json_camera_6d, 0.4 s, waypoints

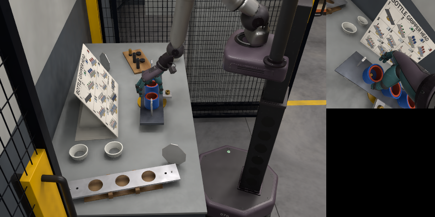R -58 -74 1497, 0 78 63, -99 9 -11, 81, tips 15 -1 125, 24 94 126, 6 94 125, -10 41 60, -22 39 55. Base. Camera 1033, 0 -77 -63
{"arm": {"position": [-0.058, -0.074, 1.497], "rotation": [0.147, 0.624, -0.767, -0.989, 0.092, -0.115], "gripper": 0.081, "thumb": [0.015, -0.001, 0.125], "index": [0.024, 0.094, 0.126], "middle": [0.006, 0.094, 0.125], "ring": [-0.010, 0.041, 0.060], "little": [-0.022, 0.039, 0.055]}, "base": [0.000, 0.000, 0.000]}

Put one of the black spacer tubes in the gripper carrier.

{"arm": {"position": [-0.055, -0.087, 1.485], "rotation": [0.147, 0.624, -0.767, -0.989, 0.092, -0.114], "gripper": 0.079, "thumb": [0.015, -0.001, 0.125], "index": [0.023, 0.094, 0.126], "middle": [0.006, 0.094, 0.126], "ring": [-0.010, 0.040, 0.065], "little": [-0.022, 0.040, 0.058]}, "base": [0.000, 0.000, 0.000]}
